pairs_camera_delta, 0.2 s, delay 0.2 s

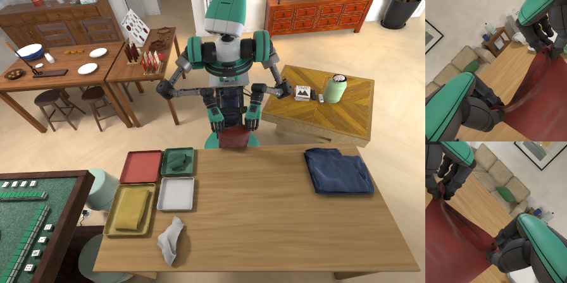R 49 -63 1146, 17 76 63, 30 57 -77, 0, tips 17 34 125, 21 49 125, 5 46 125, -12 47 122, -27 49 109. L 195 -72 1134, 1 77 64, 36 -60 71, 0, tips 15 -34 124, 20 -49 125, 4 -46 125, -12 -47 122, -28 -49 109. Base. Camera 1108, -9 -61 -79

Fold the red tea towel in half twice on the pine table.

R: position x=+0 y=+49 z=-14 rotation rx=-4.8 ry=+1.7 rz=-0.2 thumb thumb_x=+0 thumb_y=+21 thumb_z=-8 index index_x=-1 index_y=-13 index_z=-6 middle middle_x=+0 middle_y=-5 middle_z=-3 little little_x=+0 little_y=+0 little_z=+0 | L: position x=+2 y=+50 z=-14 rotation rx=-5.0 ry=-1.5 rz=+1.2 thumb thumb_x=+2 thumb_y=-20 thumb_z=-7 index index_x=-1 index_y=+13 index_z=-5 middle middle_x=+0 middle_y=+6 middle_z=-3 ring ring_x=+0 ring_y=+0 ring_z=+0 little little_x=+0 little_y=+0 little_z=+0
